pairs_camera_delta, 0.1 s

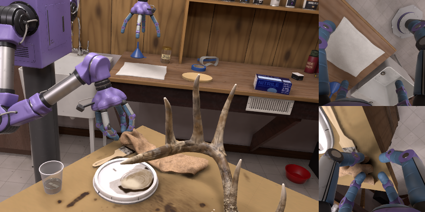R -154 103 1073, 29 94 20, 24 -27 93, 52, tips 0 -37 179, 36 0 178, 0 35 179, -35 0 178. L -113 -445 1676, -9 91 41, -10 40 -91, 195, tips 0 110 179, 110 0 179, 0 -110 179, -110 0 179. Camera 583, 9 -91 -41

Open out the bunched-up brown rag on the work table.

R: position x=+1 y=-22 z=-9 grip=+61 thumb thumb_x=+0 thumb_y=-36 thumb_z=+0 index index_x=+37 index_y=+0 index_z=+0 middle middle_x=+0 middle_y=+37 middle_z=+0 ring ring_x=-37 ring_y=+0 ring_z=+0 | L: position x=+0 y=+0 z=+0
